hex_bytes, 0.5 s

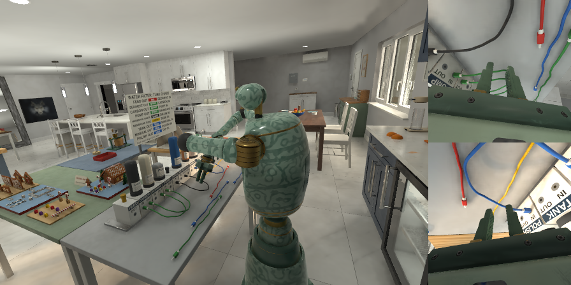R -34 535 1454, -14 88 45, -99 -8 -14, 24. L -136 552 1120, -38 89 -26, 68 8 -73, 24. Base. Camera 654, -2 27 96, 100 8 0

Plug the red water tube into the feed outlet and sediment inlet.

7725488C2A32791ACCC839C699D7B357576C48FC83800800800
